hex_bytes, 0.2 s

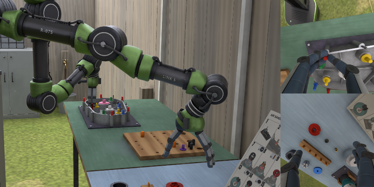R 160 434 1145, 0 100 -1, 90 0 -44, 126, tips 0 -75 146, 12 74 147, -12 74 147. L -234 460 1955, -1 100 -6, -4 6 100, 0, tips 0 8 146, 12 -7 146, -12 -10 147. Base. Camera 567, 1 20 98, 100 -3 0

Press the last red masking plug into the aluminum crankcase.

8008008008008008000008008008008008008008008008007FF807807800800800FFF800800800800800800800800800800800800
